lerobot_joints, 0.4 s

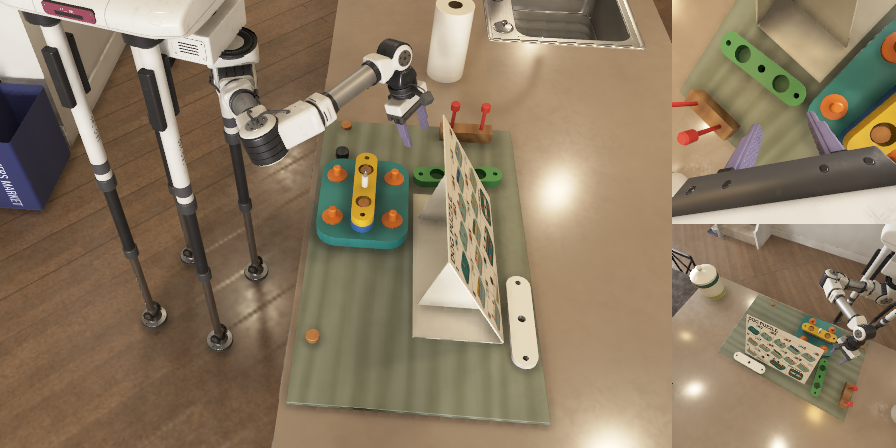R joints 59 102 -73 116 -88 90 -100, 723 8 138, 32 0 -95, -34 -93 -11, 62. Torso joints 634. Base. Camera 929 -1231 1226, -21 62 -76, 95 33 1
{"j1.pos": 59.0, "j2.pos": 101.8, "j3.pos": -72.9, "j4.pos": 116.4, "j5.pos": -88.1, "j6.pos": 90.4, "j7.pos": -99.6, "grip.pos": 56, "t1.pos": 633.9, "forward.pos": 0.0, "left.pos": 0.0, "turn_left.pos": 0.0}

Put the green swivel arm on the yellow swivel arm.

{"j1.pos": 58.8, "j2.pos": 97.9, "j3.pos": -76.4, "j4.pos": 114.1, "j5.pos": -95.3, "j6.pos": 83.3, "j7.pos": -118.1, "grip.pos": 60, "t1.pos": 633.8, "forward.pos": -0.1, "left.pos": 0.0, "turn_left.pos": 0.0}
